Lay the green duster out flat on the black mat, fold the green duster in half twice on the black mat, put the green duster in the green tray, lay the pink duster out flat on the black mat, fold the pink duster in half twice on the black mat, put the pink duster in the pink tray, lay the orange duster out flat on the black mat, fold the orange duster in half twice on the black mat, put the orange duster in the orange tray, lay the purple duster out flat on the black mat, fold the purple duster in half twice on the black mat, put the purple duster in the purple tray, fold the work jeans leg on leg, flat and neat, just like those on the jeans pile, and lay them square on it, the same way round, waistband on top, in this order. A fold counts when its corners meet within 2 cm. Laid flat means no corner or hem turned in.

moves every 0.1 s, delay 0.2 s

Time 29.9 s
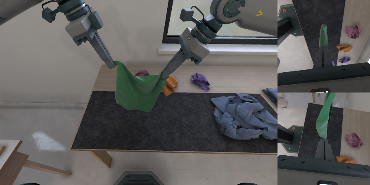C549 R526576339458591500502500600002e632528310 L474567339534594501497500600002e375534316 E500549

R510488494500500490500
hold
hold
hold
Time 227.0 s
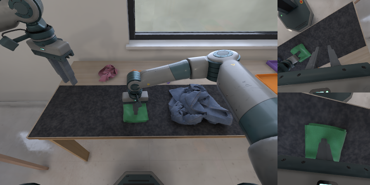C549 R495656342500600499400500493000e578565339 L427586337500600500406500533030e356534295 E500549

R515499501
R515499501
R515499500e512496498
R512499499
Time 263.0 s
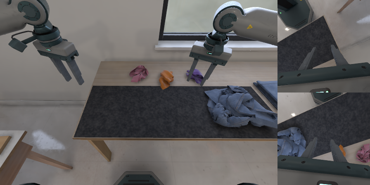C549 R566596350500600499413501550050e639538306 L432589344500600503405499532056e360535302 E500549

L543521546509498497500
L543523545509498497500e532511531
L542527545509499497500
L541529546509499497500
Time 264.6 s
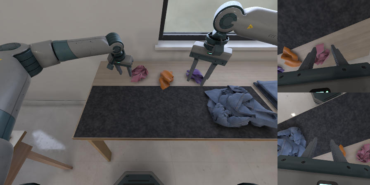C549 R566596350500600499413501550050e639537305 L481628400509593535403500526056e404559333 E500549

L524533529
L517524522
L509514514
hold
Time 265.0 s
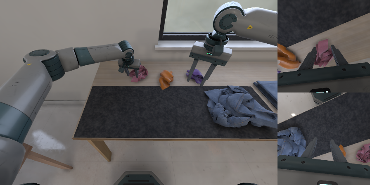C549 R566597350500600499413500550050e639538305 L490640411509593535403500526056e417566336 E500549

hold
hold
hold
hold
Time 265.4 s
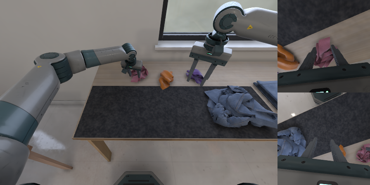C549 R566597350500600499413500550050e639538305 L492643414510593536403500526056e420567337 E500549

hold
hold
L498498498
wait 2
L498499499
hold
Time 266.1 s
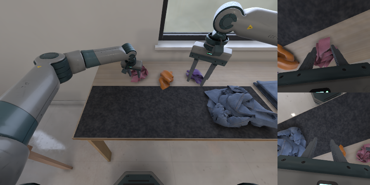C549 R566597350500600499413500550050e639538305 L491643414510593536403500526056e419567337 E500549

hold
L497507499
L496515500
L493525500
L492531500e503517498
L492528501
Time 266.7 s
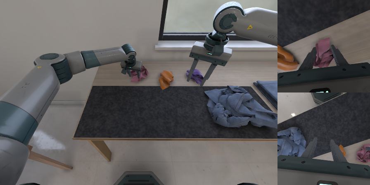C549 R566597350500600499413500550050e639538305 L491646414510593536403500526056e419570336 E500549

L493522501
L496512500
hold
L499501499
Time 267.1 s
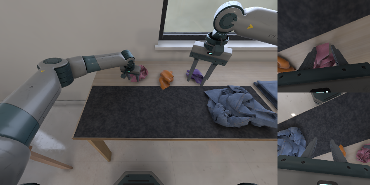C549 R566596350500600499413500550050e639537305 L489654415510593536403500526056e419573335 E500549

hold
hold
L499499499
hold
hold
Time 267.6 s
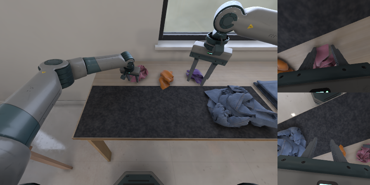C549 R566596350500600499413500550050e639537305 L488655415510593536403500526056e419573335 E500549

L499499499500500500460
L499499499500500500460
L499499499500500500460
L499499499500500500491
L499499499500500500495
hold
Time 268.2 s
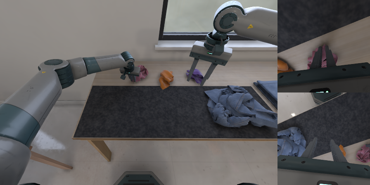C549 R566596350500600499413500550050e639537305 L488655415509593536403500526005e420573335 E500549

hold
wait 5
R495499502498503502500 L499487498
R490500505495506505500 L499474497
R483501508492510508500 L498458495
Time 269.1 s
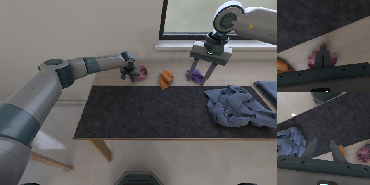C549 R566596350500600499413500550050e639538305 L488655415509593536403500526002e419573335 E500549

R479502509489512511500 L497448492e489471502
R477502510488514512500 L495442488
R477502510487515513500 L494440485
R477503510487515513500 L493440484500503500500
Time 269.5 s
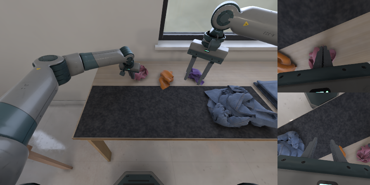C549 R561597352491599490419498559050e636540308 L488643413510593537403500526002e415565336 E500549

R477503510487515514500 L493440483499506500500
R477503510488516514500 L492441480499511500500e479467496
R479502510488516514500 L492442475499515500500
R480502509487516513500 L492442471499518501500
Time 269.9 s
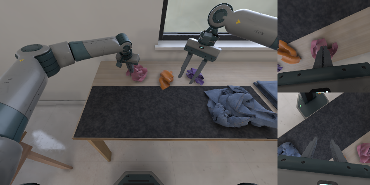C549 R554598356474594479430497572050e634544311 L486624409511593536404500529002e409555335 E500549

R481501508487515513500 L492442467498519501500
R480502508489515514500 L490443465498520501500
R480503508491515515500 L489444464498520500500
R481504508493515517500 L488445465498520500500
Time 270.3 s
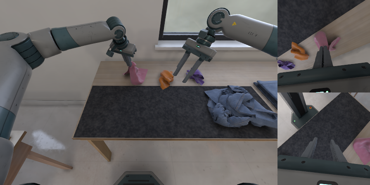C549 R548599359457586472444499583050e633549312 L484606400516593533411499546002e400545332 E500549

R482503507494515518500e509521491 L487447465498520501500e478475487
R483503507495516518500 L488448466498520501500
R484503507495516518500 L490449466499521501500
R484505507495516518500 L491452466499522500500
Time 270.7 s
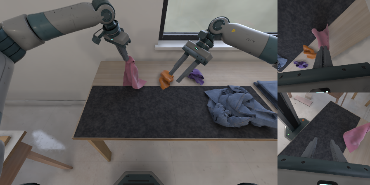C549 R542600362438574473458498591050e636556310 L480589389522594527423499564002e392537327 E500549

R484505507495516519500 L493453465499524500500
R485506508495516519500 L492454465499524500500
R487506508495516518500 L493453465500525500500e491482490
R488506507496515518500 L493455464500525500500
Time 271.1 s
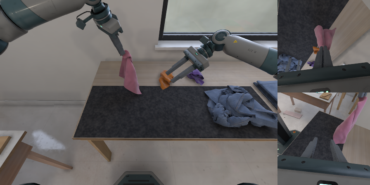C549 R537602365421559482475497597050e640564305 L478574379528594521441500581002e388532324 E500549

R489506506496515518500 L492458464500524500500
R491505504497513515500 L494466468499520500500
R493505502497510511500 L496475475499515500500
R496502501498506507500 L498485485499509500500
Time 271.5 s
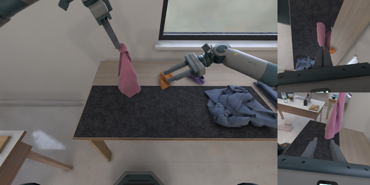C549 R534604367409541493492499600050e643572299 L476560369532594513464499593002e385526320 E500549

hold
hold
L499498498
R499499499 L499499498
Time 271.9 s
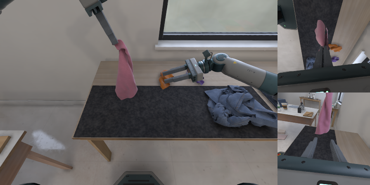C549 R533605368406534498498501600050e644575297 L475555364533594509474500596002e385525320 E500549

hold
hold
hold
hold
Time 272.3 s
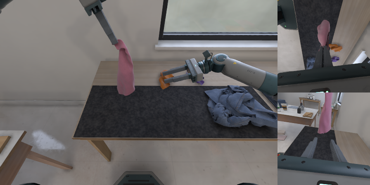C549 R533605368406534498499501600050e644575297 L475555364533594509474500596002e385525320 E500549

hold
hold
hold
hold
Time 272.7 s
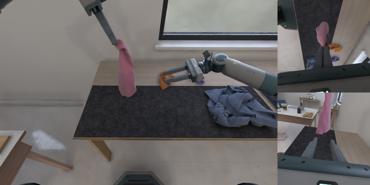C549 R533605368406534498499501600050e644575297 L475555364533594509474500596002e384525320 E500549

R498499498
hold
hold
hold
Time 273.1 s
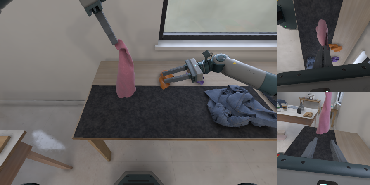C549 R532605368406534498499501600050e644575297 L475555364533594509474500596002e384525320 E500549

hold
hold
hold
hold
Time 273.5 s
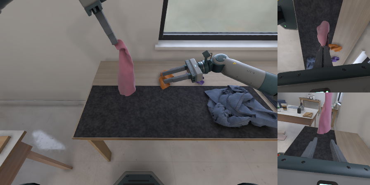C549 R532605368406534498499501600050e644575297 L475555364533594509474500596002e385525320 E500549

hold
L500499499501505500500
L500499500501509501500
L500499500502515502500
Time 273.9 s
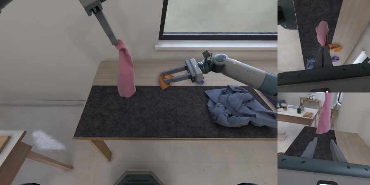C549 R532605368406534498499501600050e644575297 L475555364533594509474500597002e385525320 E500549

L500499500502518503500
L500499500502521504500
L500499499502522504500
L500499499502522504500e514498508
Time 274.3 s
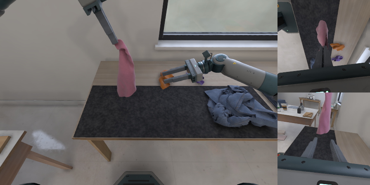C549 R532605368406534498499501600050e644575297 L475555365532595505489498599002e387525322 E500549

L500499499503522504500
L500499499503522504500
L499499499503522504500
L499499499502522504500
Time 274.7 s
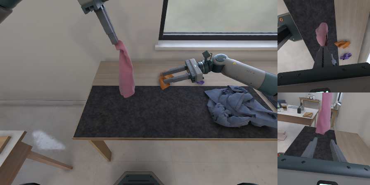C549 R532605368406534498499501600050e644576297 L476555365529596500513496599002e391525324 E500549

L500499499502523504500
L500499499502523504500e514493505
L500499499502523504500e512488502
L499499499502522504500
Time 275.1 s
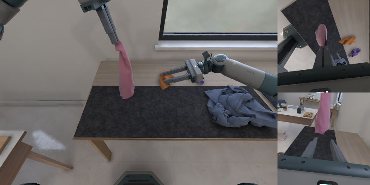C549 R532605368406534498499501600050e644576297 L476555365524597496537495593002e395525326 E500549

L499499499502522504500e512486501
L498499500503522504500e511485500
L498500499503522504500
L498500499502522504500e511486500
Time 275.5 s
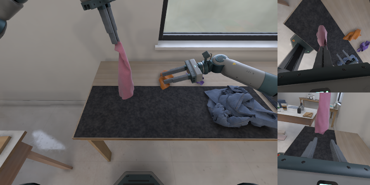C549 R532606368406534498499501600050e644576297 L476556365518598493559495581002e398520326 E500549

L498499500502522504500e511485499
L498499500502523504500
L499499500502523504500e512487499
L499499500502523504500e513486499
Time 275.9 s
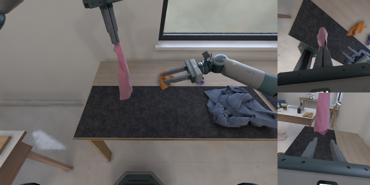C549 R532606368406534498499501600050e643576297 L476556366512599491577496564002e401516326 E500549

L499498501502521503500
L499498500502518503500e510490499
L499499499502514502500
Le505493499
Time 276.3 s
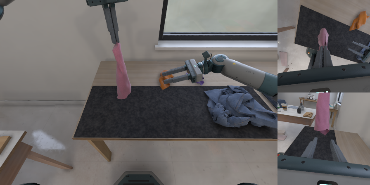C549 R532606368406534498499501600050e643576297 L476555366506599491590499544002e404512325 E500549

hold
L499499498500502500500
hold
hold
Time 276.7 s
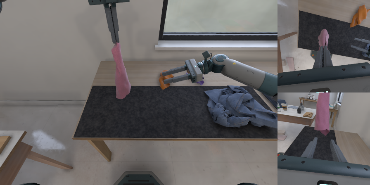C549 R532605368406534498499501600050e643576297 L476555366503600492594500535002e405510325 E500549

hold
hold
hold
hold
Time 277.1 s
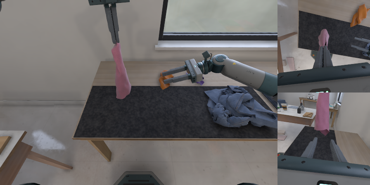C549 R532606368406534498499501600050e643576297 L476555366503600492594500534002e405510325 E500549

hold
hold
L498500499
hold
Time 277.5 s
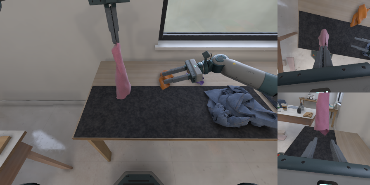C549 R532606368406534498499501600050e643576297 L476555366503600492594500534002e405510325 E500549

hold
hold
R499501498500500496500 L502501498
R498504497500500491500 L505504497
R497508496500500485500 L509507496
